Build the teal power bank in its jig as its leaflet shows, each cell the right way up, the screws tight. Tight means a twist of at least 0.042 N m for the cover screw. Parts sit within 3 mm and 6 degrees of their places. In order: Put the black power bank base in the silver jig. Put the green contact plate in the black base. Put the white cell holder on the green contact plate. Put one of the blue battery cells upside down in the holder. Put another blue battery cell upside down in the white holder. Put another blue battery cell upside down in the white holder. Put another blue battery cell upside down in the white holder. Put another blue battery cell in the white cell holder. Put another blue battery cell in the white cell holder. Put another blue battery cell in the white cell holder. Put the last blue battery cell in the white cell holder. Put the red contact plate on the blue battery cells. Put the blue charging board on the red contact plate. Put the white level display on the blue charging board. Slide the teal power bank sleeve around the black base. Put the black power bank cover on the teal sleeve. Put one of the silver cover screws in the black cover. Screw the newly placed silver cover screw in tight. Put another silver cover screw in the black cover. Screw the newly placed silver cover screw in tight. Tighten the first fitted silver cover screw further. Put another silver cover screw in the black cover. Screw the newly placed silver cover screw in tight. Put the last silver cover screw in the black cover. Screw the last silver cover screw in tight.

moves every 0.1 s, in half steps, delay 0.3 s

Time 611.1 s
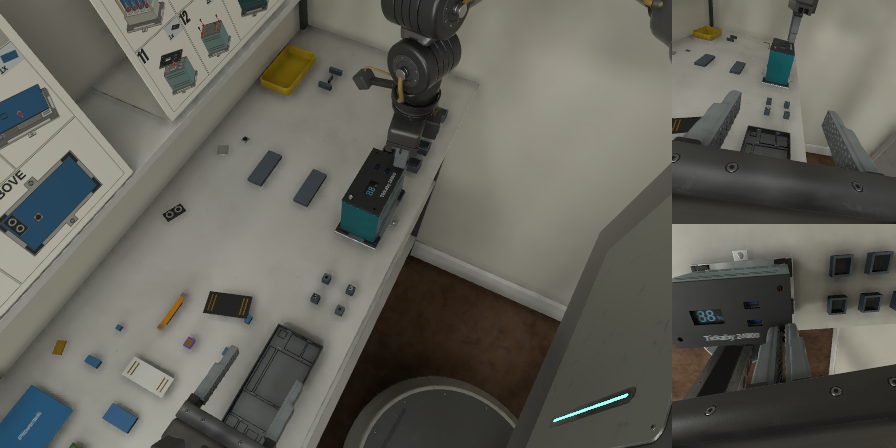C559 R531659374500600501531499595006e574578412 L481652287546514588589500454084e448602174

R500500500501564502500
R500500500500564500500
R500500500500554500500
R499500498500538500500
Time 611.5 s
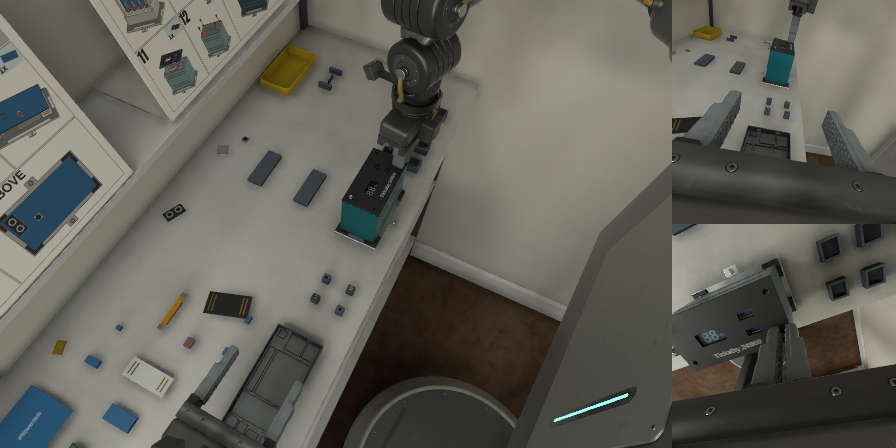C559 R531659374500600501562500578006e575578413 L481652287546514588589500454084e448602174

R501500498500526500500
R501500498500522500500
R500500500498520501500
R500500500498520501500
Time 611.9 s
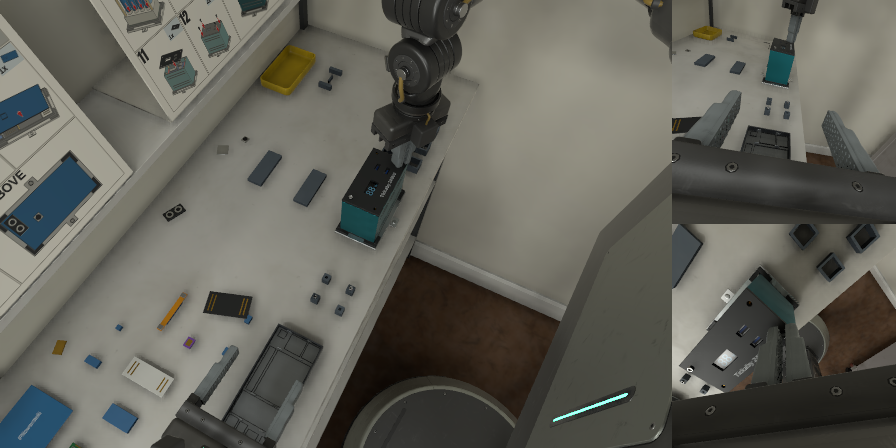C559 R531659375500600501587500549006e575578413 L481652287546514588589500454084e448602174

R500500500500520500500
R500500500500520500500
R500500500500520500500
R500500500500518500500
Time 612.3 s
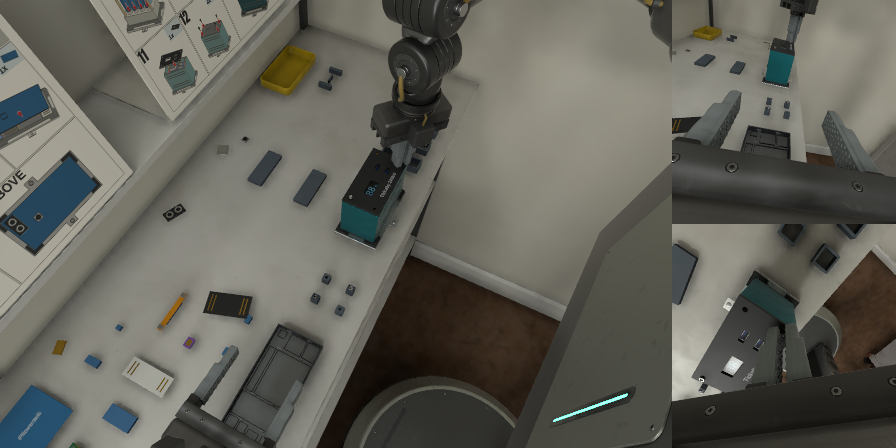C559 R531659375500600500594500535006e575578413 L481652287546514588589500454084e448602174

hold
hold
hold
R500500500500500500514e498490501
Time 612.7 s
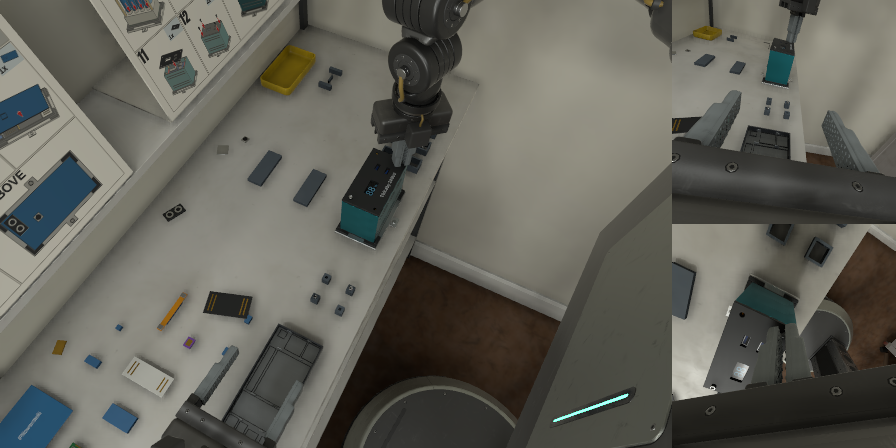C559 R531659375500600500598500521006e575578413 L481652287546514588589500454084e448602174

R500500500500500500507
hold
R500500500500500500495
hold
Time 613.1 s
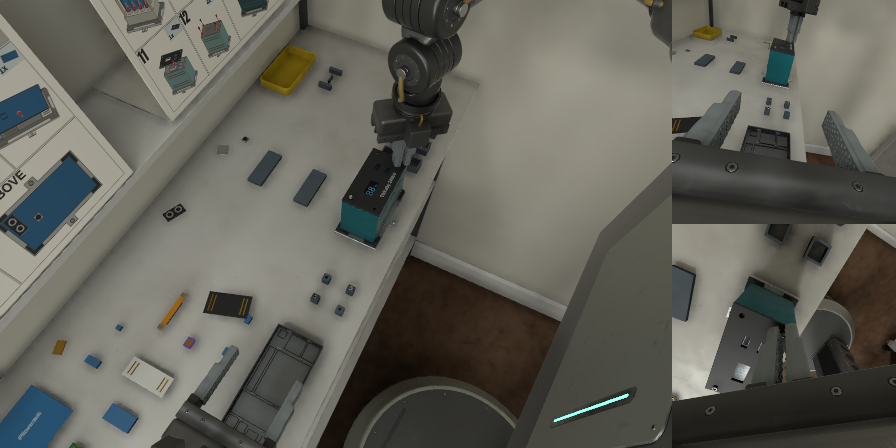C559 R531659375500600500598500520010e575577413 L481652287546514588589500454084e448602174

hold
hold
hold
hold
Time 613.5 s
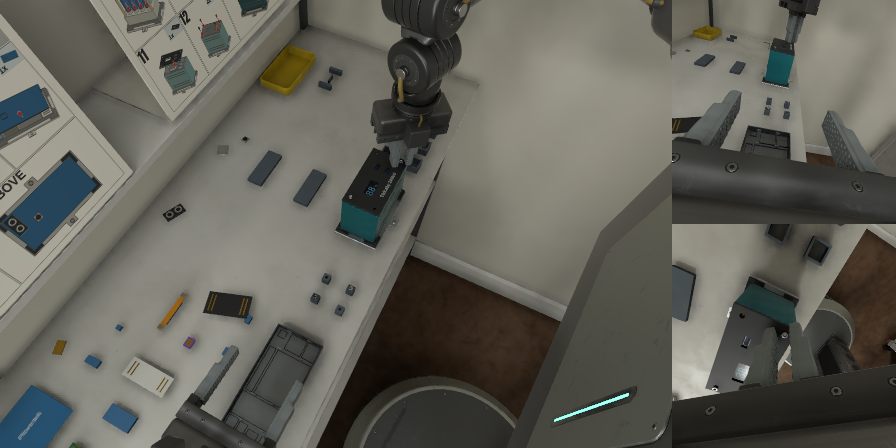C559 R531659375500600500598500520015e575577413 L481652287546514588589500454084e448602174

hold
R502500499500500500503
hold
hold
R500498500500500500494
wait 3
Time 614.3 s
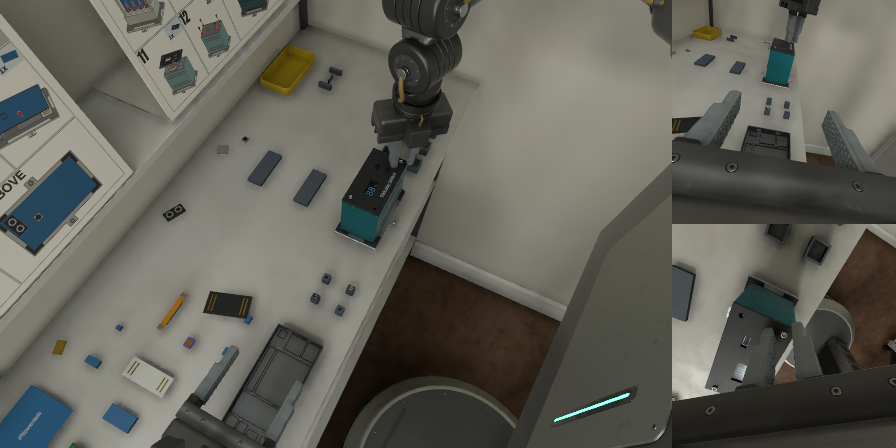C559 R532659374500600500598500520018e575577413 L481652287546514588589500454084e448602174

R500502500
Re498492501
hold
R500500500
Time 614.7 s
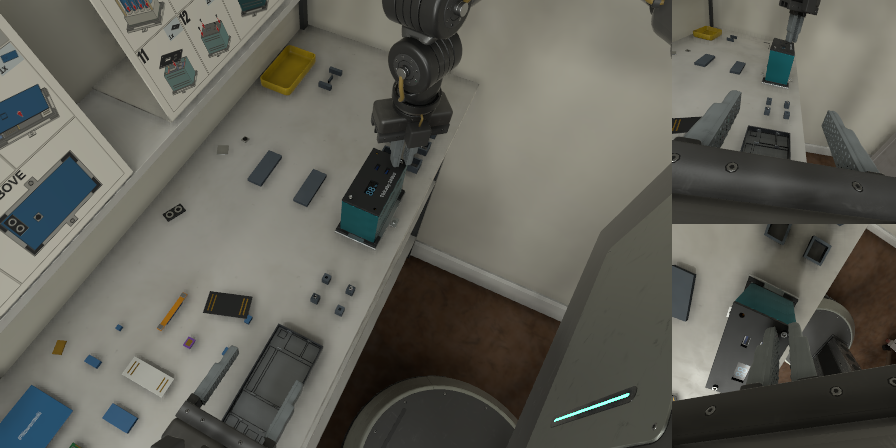C559 R531659374500600500598500520012e575577413 L481652287546514588589500454084e448602174

hold
hold
R500500500500500500496
hold
hold
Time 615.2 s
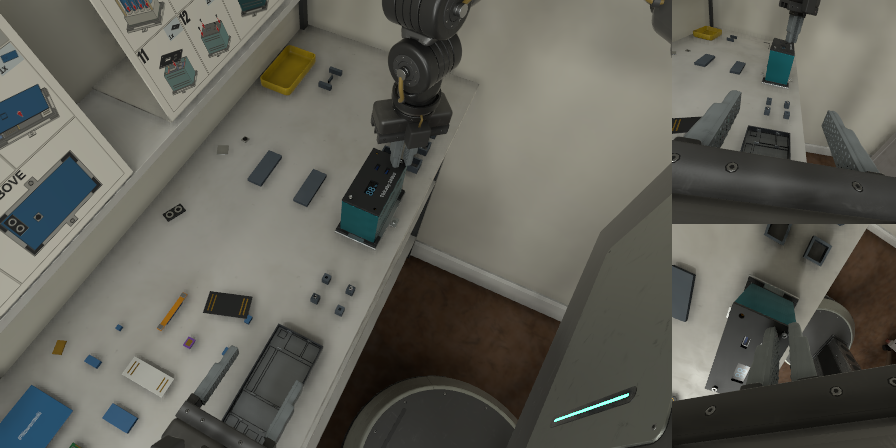C559 R531659375500600500598500520012e575576413 L481652287546514588589500454084e448602174

R500500500500500500497
hold
hold
R500500500500500500504
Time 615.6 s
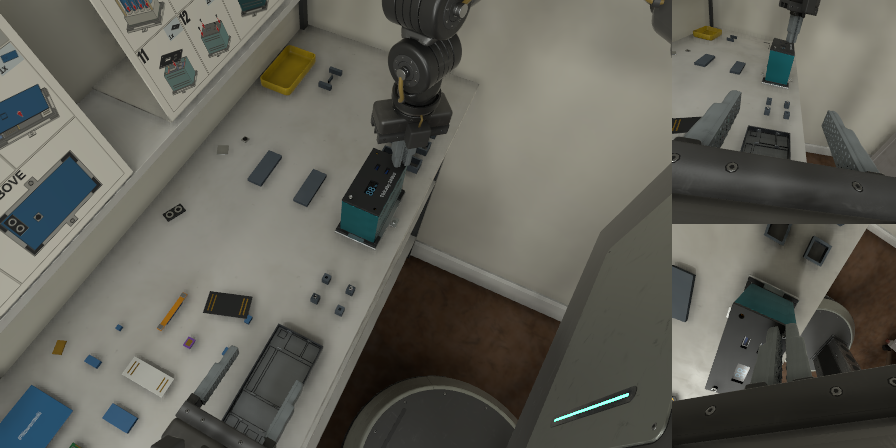C559 R531659375500600500598500520006e574576413 L481652287546514588589500454084e448602174

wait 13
R500500500500506500500
R500500500500518500500
R500500500500528500500
R500500500500532500500
R500500500500532500500
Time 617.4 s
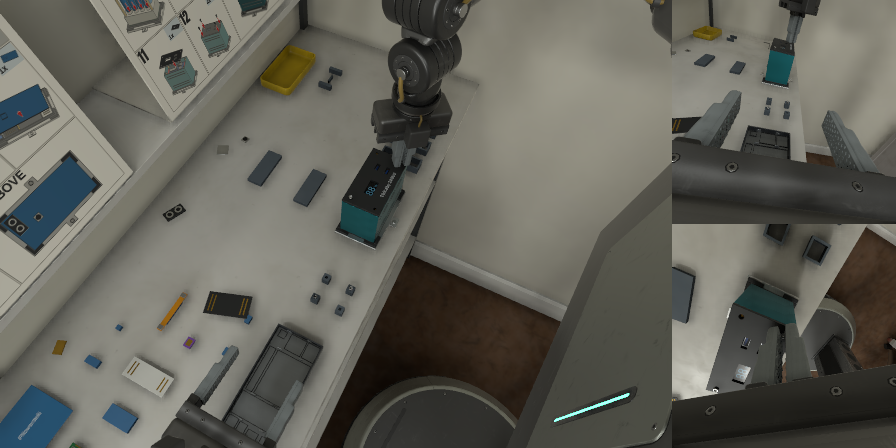C559 R531659375500600500599500517006e574576413 L481652287546514588589500454084e448602174

R500500500500532500500
R500500500500532500500
R500500500500532500500
R500500500500532500500
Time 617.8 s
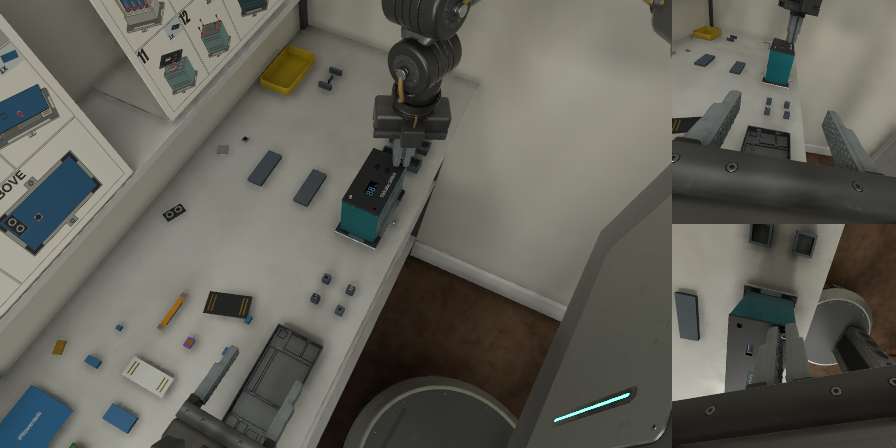C559 R532659375500600500600500495006e575576413 L481652287546514588589500454084e448602174

R500500500500528500500
R500500500500520500500
R500500500500514500500
R500500500500510500500
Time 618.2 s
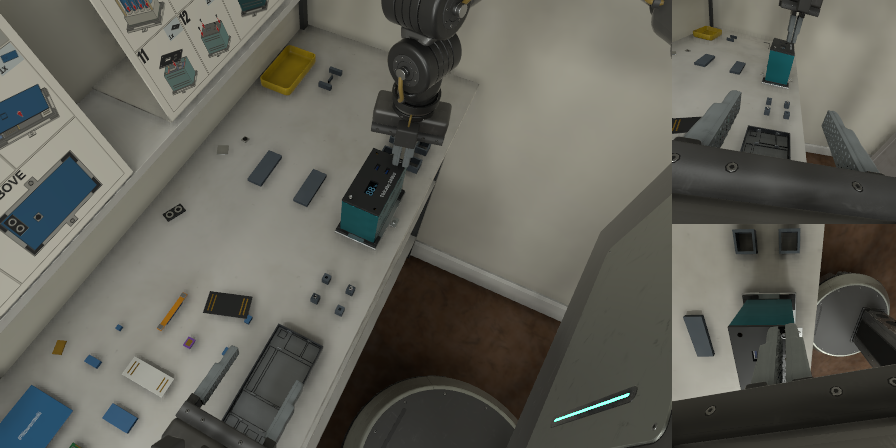C559 R532659375500600500596500472006e575577413 L481652287546514588589500454084e448602174

R500500500501510502500
R500500500501510502500
R500500500500512500500
R500500500500512500500
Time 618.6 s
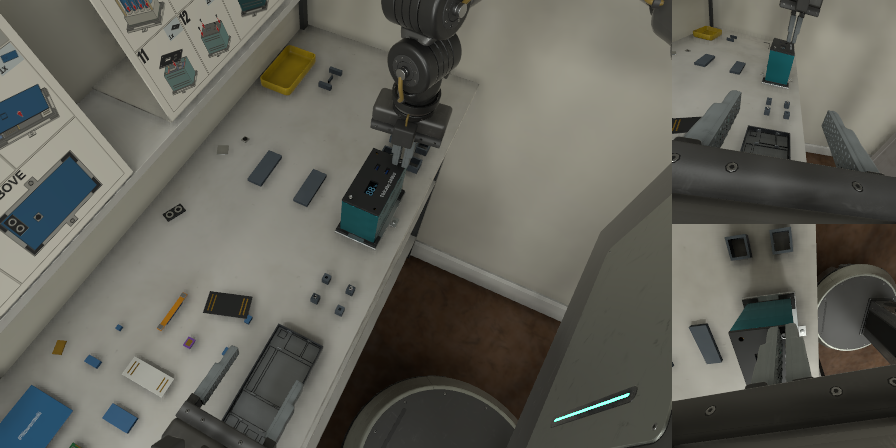C559 R532659375500600500593500463006e575577413 L481652287546514588589500454084e448602174

R500500500500510500500
R500500500500514500500
R500500500500524500500
R500500500500530500500
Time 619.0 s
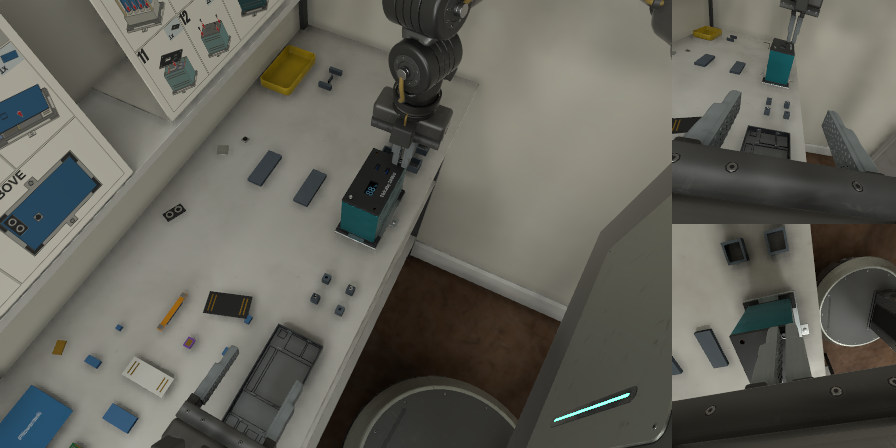C559 R532659375500600500589500455006e575577413 L481652287546514588589500454084e448602174

R500500500500532500500
R500500500500532500500
R500500500500532500500
R500500500500526500500
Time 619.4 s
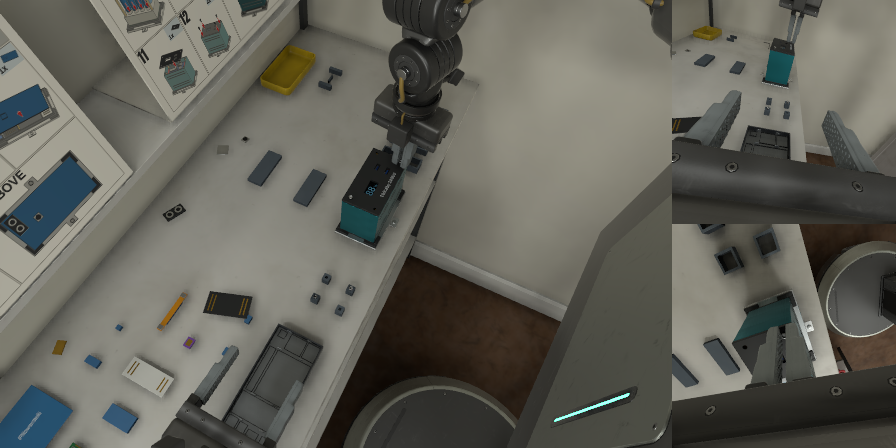C559 R532659375500600500580500440006e575577413 L481652287546514588589500454084e448602174

hold
hold
hold
R500500500500514500500
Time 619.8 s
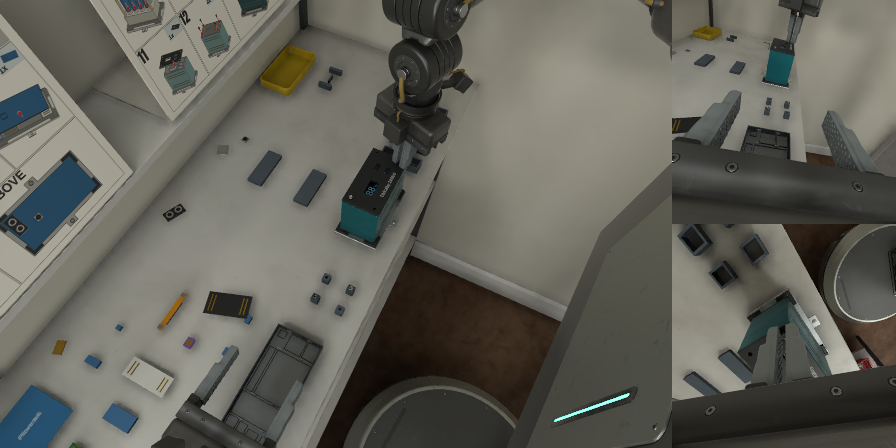C559 R532659375500600500567500426006e575578413 L481652287546514588589500454084e448602174

R500500500500538500500
R500500500500556500500
R500500500500564500500
R500500500500564500500
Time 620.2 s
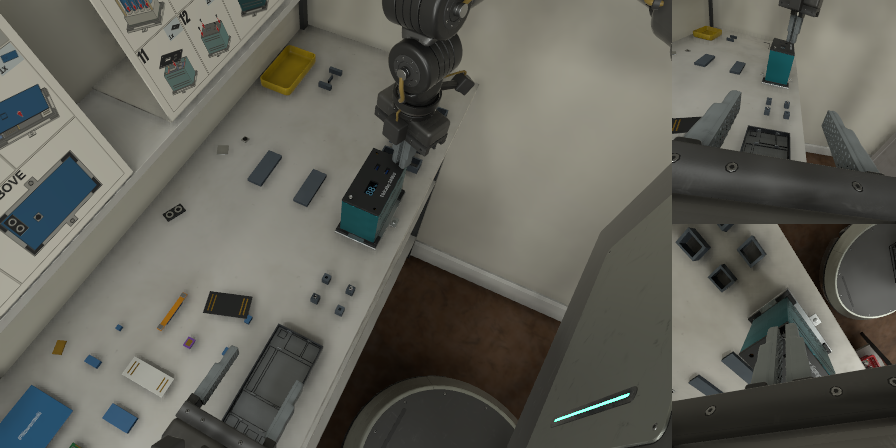C559 R532659375500600500561500421006e575578413 L481652287546514588589500454084e448602174

R500500500501564502500
R500500500501564502500
R500500500500564500500
R500500500500564500500
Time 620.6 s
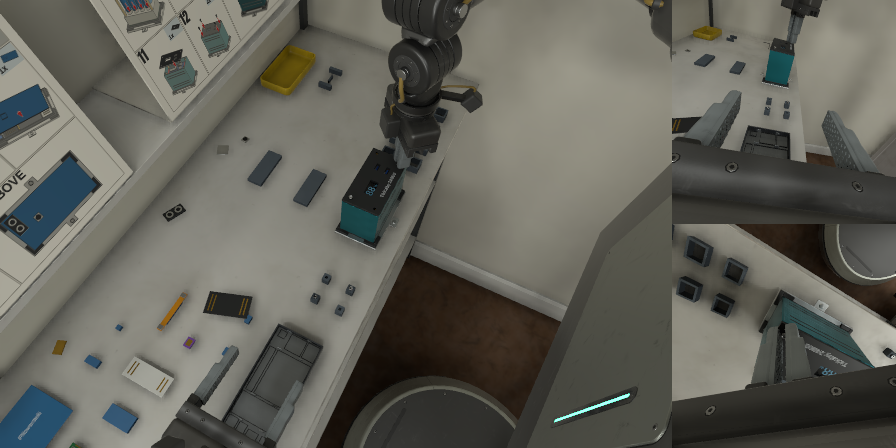C559 R532659374500600500520500402006e575578412 L481652287546514588589500454084e448602174

R500500500500550500500
R500500500500526500500
hold
hold
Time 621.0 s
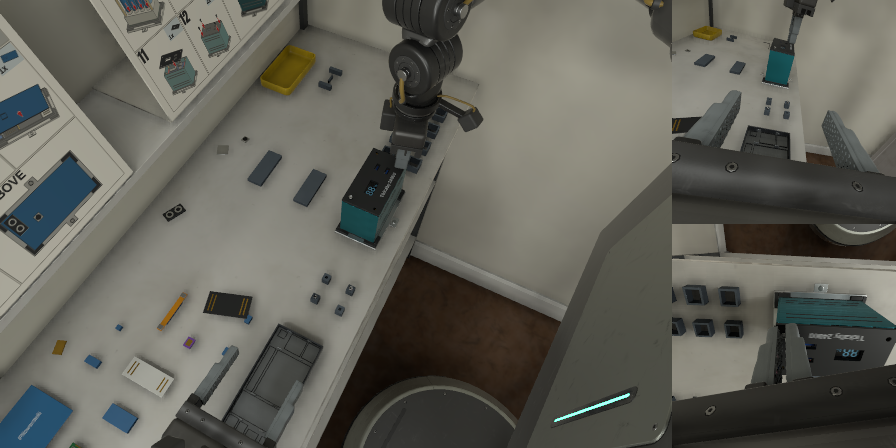C559 R532659374500600501475500403006e575578412 L481652287546514588589500454084e448602174

R500500500500500500514
R500500500500500500507
hold
hold
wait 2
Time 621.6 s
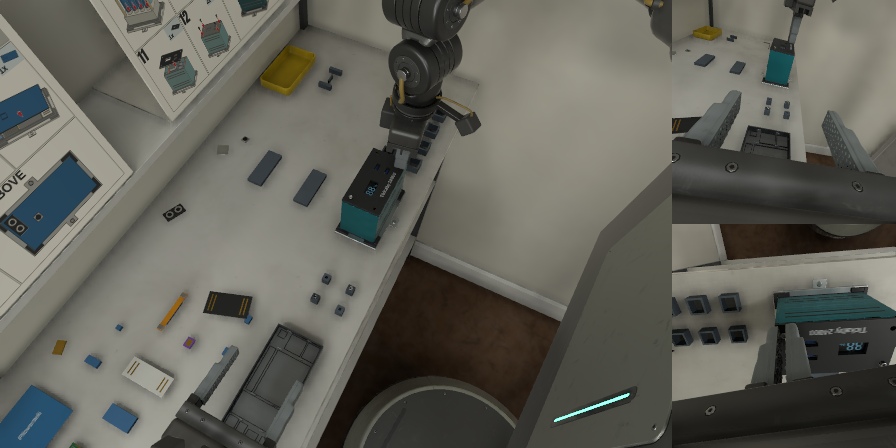C559 R532659374500600500469500405006e575578412 L481652287546514588589500454084e448602174

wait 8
R500500500500486500500
R500500500500462500500
R500500500500444500500
R500500500500436500500
R500500500500436500500
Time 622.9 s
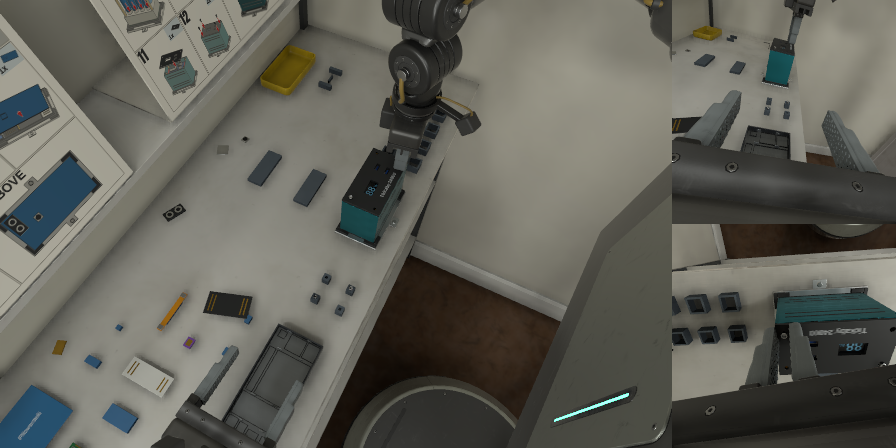C559 R532659374500600500472500404013e575578412 L481652287546514588589500454084e448602174

R500500500500436500500
R498500501500436500500
R498500501500436500500
R500498500500436500500
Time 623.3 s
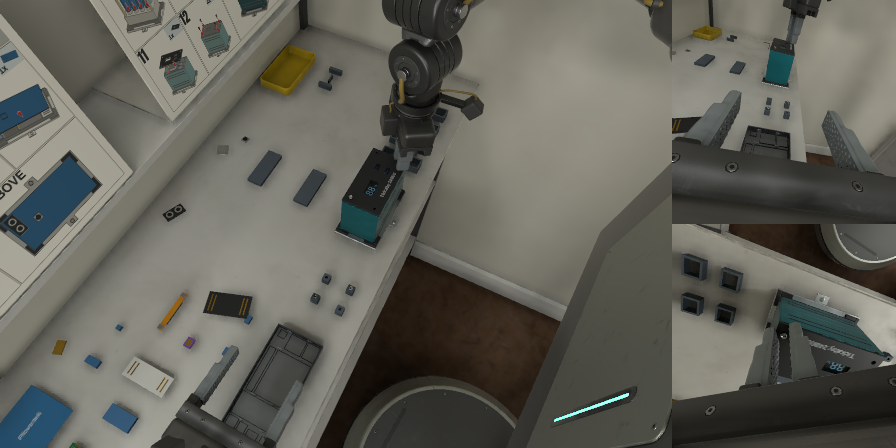C559 R532659374500600500515500401013e575578412 L481652287546514588589500454084e448602174

R500498500500436500500
R500500500502436499500
R500500500502436499500
R500500500500436500500
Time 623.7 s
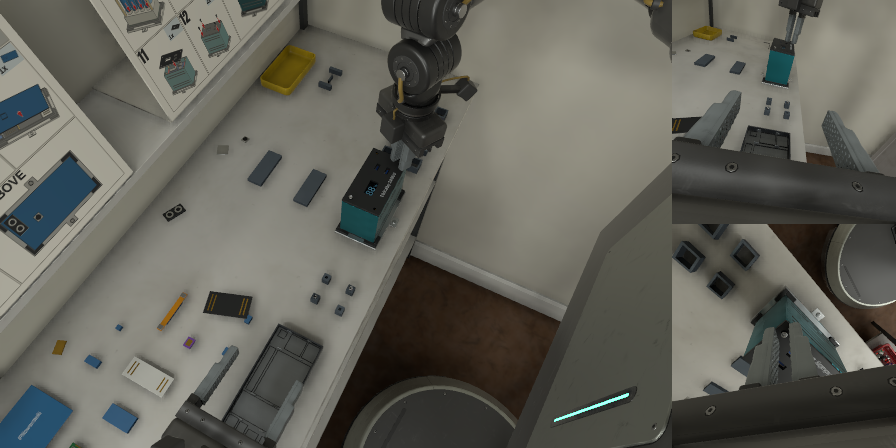C559 R531659374500600500558500418013e575578412 L481652287546514588589500454084e448602174

R501500502500436500500
R501500502500436500500
R500500500500436500500
R502500499500436500500
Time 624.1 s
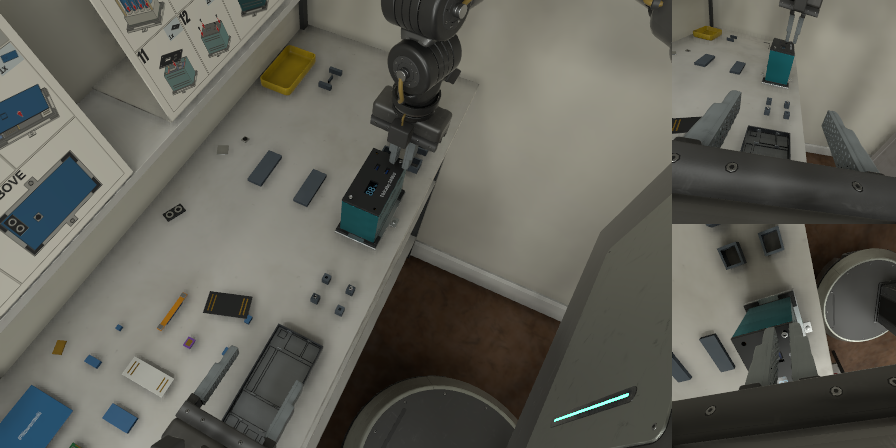C559 R531659374500600501588500453013e575578412 L481652287546514588589500454084e448602174

R502500499500438500500
R500500500500438500500
R499500498500436500500
R499500498500436500500
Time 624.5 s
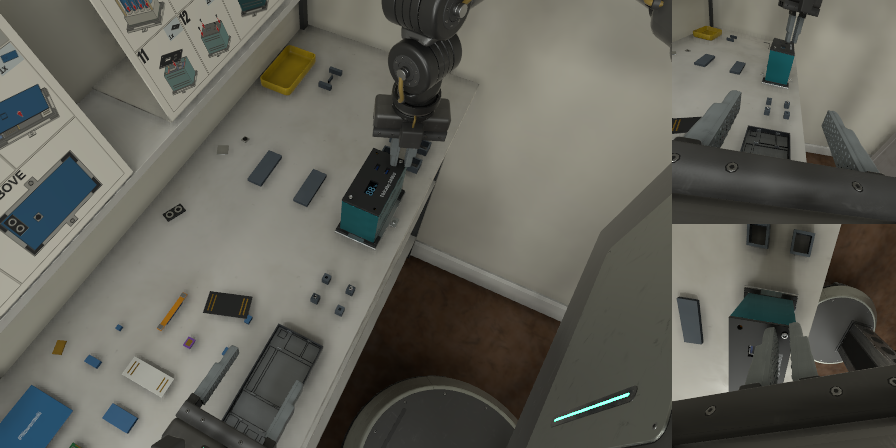C559 R531659375500600501600500498013e575578413 L481652287546514588589500454084e448602174

R500500500500436500500
R500500500500436500500
R500500500500436500500
R500500500500436500500
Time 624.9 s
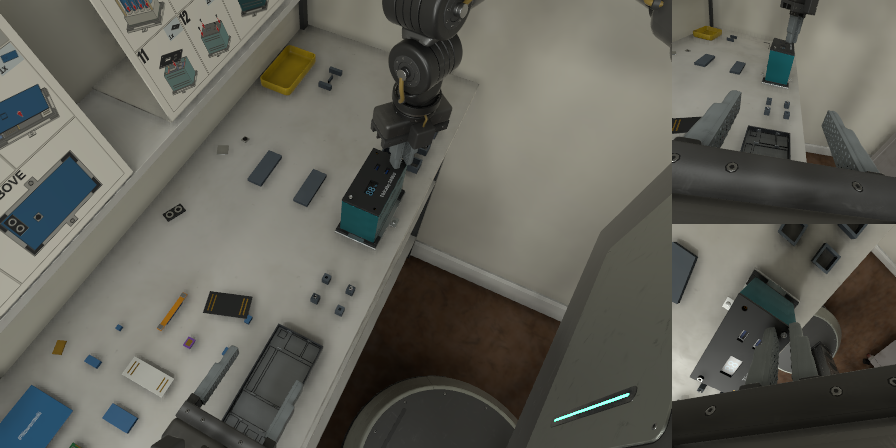C559 R531659374500600500590500543013e575578413 L481652287546514588589500454084e448602174

R500498500500436500500
R500498500500436500500
R500500500500450500500
R501500502500476500500
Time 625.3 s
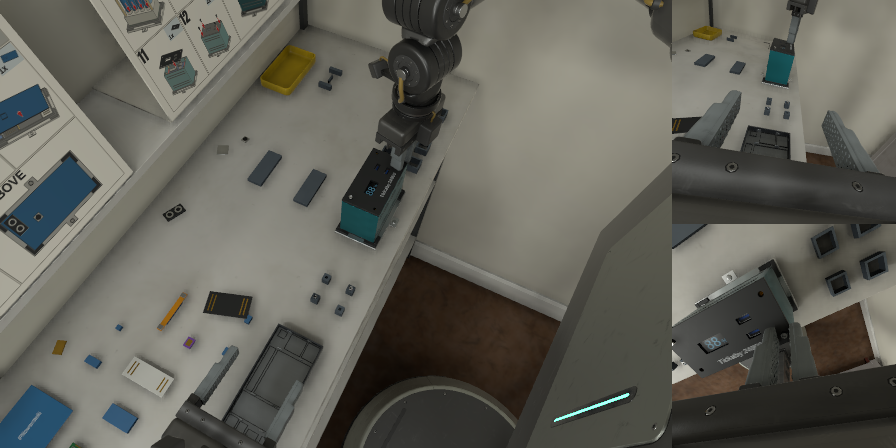C559 R531659374500600500561500579013e575578413 L481652287546514588589500454084e448602174

R500500500500494500500
R500500500
R502500499
hold
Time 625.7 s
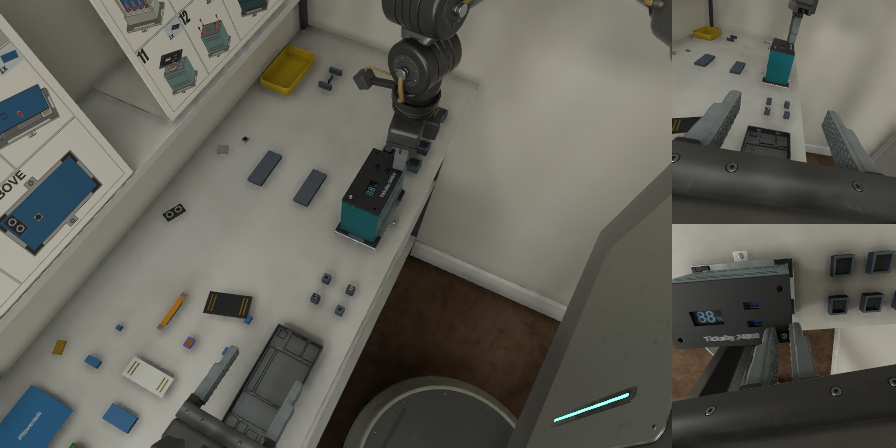C559 R531659374500600500531500595013e575578413 L481652287546514588589500454084e448602174

hold
hold
R500500500500500500495
hold
R500500500500500500497
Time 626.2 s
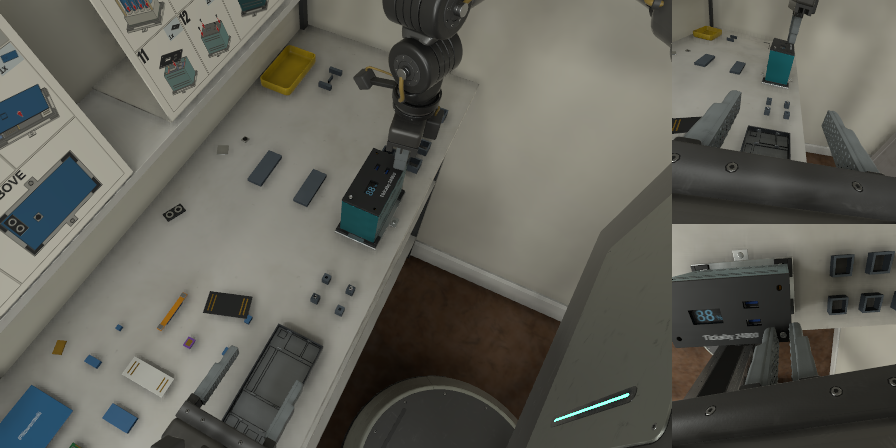C559 R532659374500600500531500595013e575578413 L481652287546514588589500454084e448602174

hold
hold
R500500500500500500497
hold
R500500500500500500504
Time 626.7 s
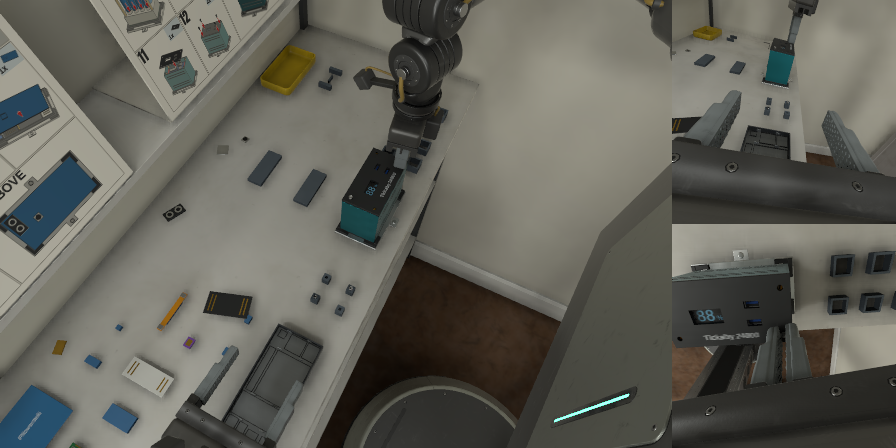C559 R531659374500600500531500595006e575578413 L481652287546514588589500454084e448602174

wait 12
R500500500500514500500
R500500500500538500500
R500500500500556500500
R500500500500564500500
R500500500500564500500
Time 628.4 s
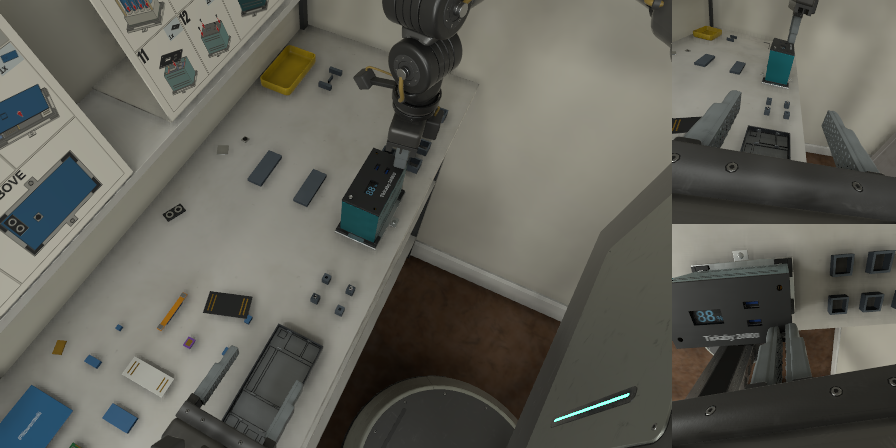C559 R531659374500600500535500594006e575578413 L481652287546514588589500454084e448602174

R500500500500564500500
R500500500500564500500
R500500500500566500500
R500500500500564500500
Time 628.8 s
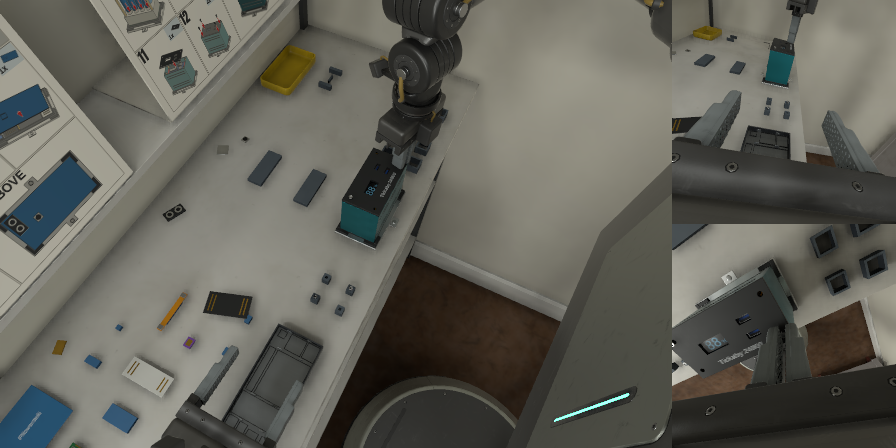C559 R531659374500600500571500571006e575579413 L481652287546514588589500454084e448602174

R500500500500554500500
R500500500500540500500
R500500500500526500500
R500500500500522500500
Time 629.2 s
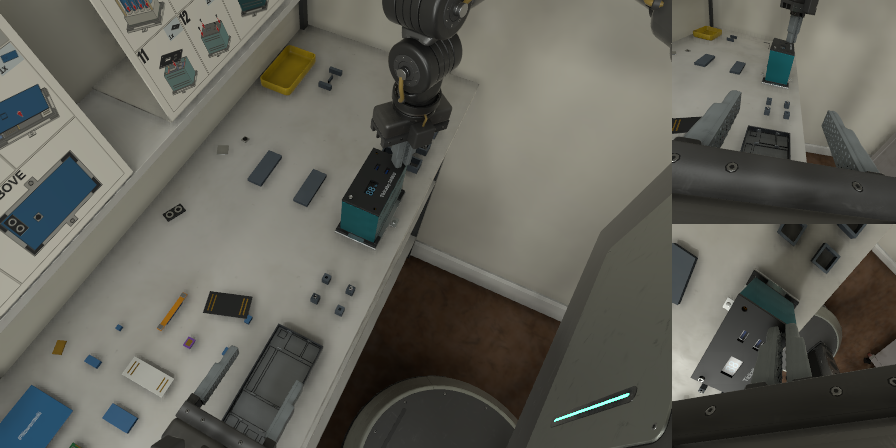C559 R531659374500600500595500532006e575579413 L481652287546514588589500454084e448602174

R500500500500520500500
R500500500500522500500
R500500500500522500500
R500500500500522500500
